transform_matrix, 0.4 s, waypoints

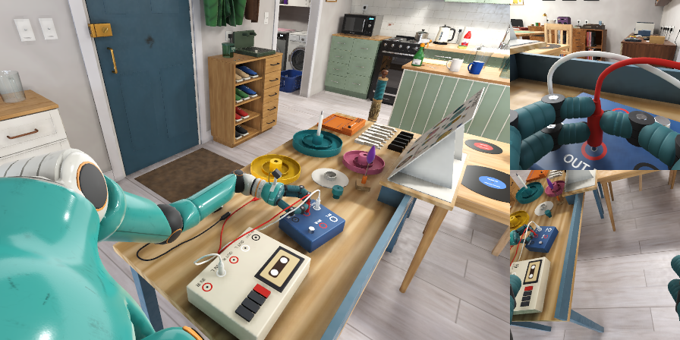R 432 -138 433, 51 62 -59, 64 -74 -22, 126, tips 0 -75 146, 12 74 147, -12 74 147. L 526 494 81, 80 -59 -8, -59 -81 -1, 5, tips 0 12 129, 12 -8 130, -12 -11 131. Base. Camera 180 -108 607, 24 82 -52, 97 -25 4
right matrix: 0.570 0.640 0.515 0.432 0.268 -0.737 0.621 -0.138 0.777 -0.216 -0.592 0.433; gripper: 0.126; thumb: 0.000 -0.075 0.146; index: 0.012 0.074 0.147; middle: -0.012 0.074 0.147
left matrix: 0.057 -0.593 0.803 0.526 -0.058 -0.805 -0.590 0.494 0.997 -0.013 -0.081 0.081; gripper: 0.005; thumb: 0.000 0.012 0.129; index: 0.012 -0.008 0.130; middle: -0.012 -0.011 0.131
base: 0.000 0.000 0.000

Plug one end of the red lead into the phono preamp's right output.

left matrix: 0.060 -0.593 0.803 0.525 -0.061 -0.805 -0.590 0.494 0.996 -0.013 -0.085 0.068; gripper: 0.000; thumb: 0.000 -0.002 0.120; index: 0.012 0.003 0.123; middle: -0.012 0.003 0.123
